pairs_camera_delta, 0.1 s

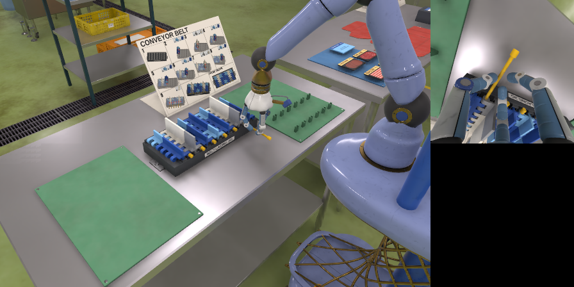R 141 -54 1142, -1 78 63, -73 43 -54, 20, tips 0 -18 147, 16 9 146, -15 9 147. Base. Camera 725, 0 -78 -62

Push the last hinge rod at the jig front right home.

position x=+7 y=-9 z=-15 rotation rx=+1.0 ry=-1.5 rz=-0.6 grip=-8 thumb thumb_x=+0 thumb_y=+3 thumb_z=-1 index index_x=-3 index_y=-2 index_z=-1 middle middle_x=+3 middle_y=-2 middle_z=-1 | base forward=+0 left=+0 turn_left=+0.0
